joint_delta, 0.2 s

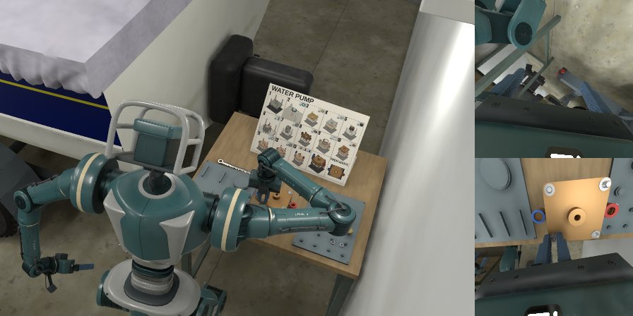R joints 74 69 -77 131 -96 92 59, 339 -257 926, 1 0 -100, 4 -100 0, 12. L joints 5 57 -119 63 -104 -66 -159, 83 390 557, 61 -46 -64, 18 87 -46, 110. Torso joints 381. Base. Camera -761 -391 2283, 67 15 -72, 27 -96 6

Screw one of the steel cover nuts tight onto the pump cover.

R497502504502504501805496 L500500500500500499500500 B500500500
